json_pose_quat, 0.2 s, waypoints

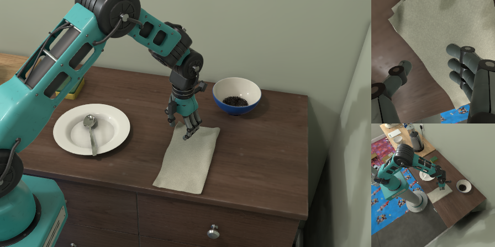R 437 -318 58, -1 0 -100, -47 -88 0, 44, tips 0 -34 122, 19 22 123, 0 25 123, -19 27 123. Camera -541 -486 962, 74 12 -67, 19 -98 3
{"arm": {"position": [0.437, -0.318, 0.058], "rotation": [0.001, 0.970, -0.245, -0.003], "gripper": 0.044, "thumb": [0.000, -0.034, 0.122], "index": [0.019, 0.022, 0.123], "middle": [0.000, 0.025, 0.123], "ring": [-0.019, 0.027, 0.123]}}

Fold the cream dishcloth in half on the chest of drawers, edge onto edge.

{"arm": {"position": [0.471, -0.314, 0.054], "rotation": [-0.003, 0.951, -0.310, 0.000], "gripper": 0.031, "thumb": [0.000, -0.024, 0.122], "index": [0.019, 0.018, 0.123], "middle": [0.000, 0.020, 0.123], "ring": [-0.019, 0.019, 0.123]}}
